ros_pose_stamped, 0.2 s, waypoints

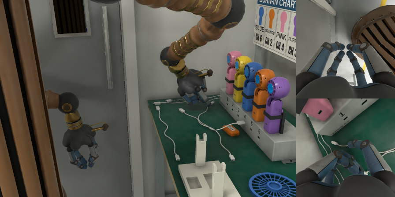R 742 153 836, 56 -18 -81, -77 24 -59, 0, tips 0 35 115, 22 0 179, 0 -7 139, -22 0 179. L 205 281 670, 16 0 -99, 34 -94 6, 16, tips 0 18 179, 18 0 178, 0 -18 179, -17 0 178. Base. Camera -193 -755 1386, 52 76 -38, 81 -58 -4
right_pose: {position: {x: 0.7416, y: 0.1530, z: 0.8362}, orientation: {x: -0.561, y: 0.767, z: -0.251, w: 0.183}}
right_gripper: {position: 0.0000}
right_thumb: {thumb_x: 0.0000, thumb_y: 0.0354, thumb_z: 0.1146}
right_index: {index_x: 0.0222, index_y: 0.0001, index_z: 0.1787}
right_middle: {middle_x: 0.0000, middle_y: -0.0069, middle_z: 0.1391}
right_ring: {ring_x: -0.0221, ring_y: -0.0002, ring_z: 0.1788}
left_pose: {position: {x: 0.2048, y: 0.2809, z: 0.6702}, orientation: {x: 0.982, y: 0.173, z: 0.077, w: 0.015}}
left_gripper: {position: 0.0158}
left_thumb: {thumb_x: 0.0000, thumb_y: 0.0175, thumb_z: 0.1785}
left_index: {index_x: 0.0175, index_y: 0.0000, index_z: 0.1785}
left_middle: {middle_x: 0.0000, middle_y: -0.0179, middle_z: 0.1789}
left_ring: {ring_x: -0.0174, ring_y: 0.0000, ring_z: 0.1783}
base: {forward: 0.0000, left: 0.0000, turn_left: 0.000}

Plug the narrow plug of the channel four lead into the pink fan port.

right_pose: {position: {x: 0.7469, y: 0.1538, z: 0.8376}, orientation: {x: -0.607, y: 0.732, z: -0.239, w: 0.197}}
right_thumb: {thumb_x: 0.0000, thumb_y: 0.0341, thumb_z: 0.1211}
right_index: {index_x: 0.0219, index_y: 0.0001, index_z: 0.1785}
right_middle: {middle_x: 0.0000, middle_y: -0.0126, middle_z: 0.1300}
right_ring: {ring_x: -0.0225, ring_y: -0.0002, ring_z: 0.1786}
left_pose: {position: {x: 0.2048, y: 0.2807, z: 0.6704}, orientation: {x: 0.982, y: 0.173, z: 0.077, w: 0.015}}
left_gripper: {position: 0.0157}
left_thumb: {thumb_x: 0.0000, thumb_y: 0.0174, thumb_z: 0.1785}
left_index: {index_x: 0.0178, index_y: 0.0000, index_z: 0.1786}
left_middle: {middle_x: 0.0000, middle_y: -0.0178, middle_z: 0.1786}
left_ring: {ring_x: -0.0177, ring_y: 0.0000, ring_z: 0.1784}
